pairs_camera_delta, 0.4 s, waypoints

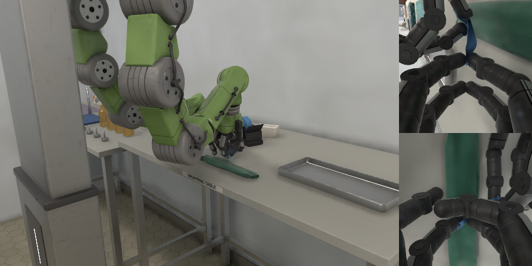R 86 57 1188, -4 83 56, 77 -33 55, 0, tips 18 -31 147, 18 -18 115, -18 9 147, -18 -9 147. L 125 49 1232, 53 62 -58, -29 78 56, 0, tips 19 7 148, 18 -7 148, -18 -5 148, -18 7 147. Base. Camera 1321, -4 -96 -27

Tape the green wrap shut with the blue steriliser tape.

R: position x=+1 y=+4 z=+1 rotation rx=+0.5 ry=+0.0 rz=+0.7 thumb thumb_x=+0 thumb_y=+1 thumb_z=+0 index index_x=+0 index_y=+0 index_z=+0 middle middle_x=+0 middle_y=-1 middle_z=+0 ring ring_x=+0 ring_y=+1 ring_z=+0 | L: position x=+1 y=+1 z=+1 rotation rx=+2.1 ry=+1.3 rz=-1.0 grip=+1 thumb thumb_x=+0 thumb_y=-10 thumb_z=-4 index index_x=+0 index_y=+14 index_z=-6 middle middle_x=+0 middle_y=+13 middle_z=-6 ring ring_x=+0 ring_y=-12 ring_z=-5 | base forward=+0 left=+0 turn_left=+0.0
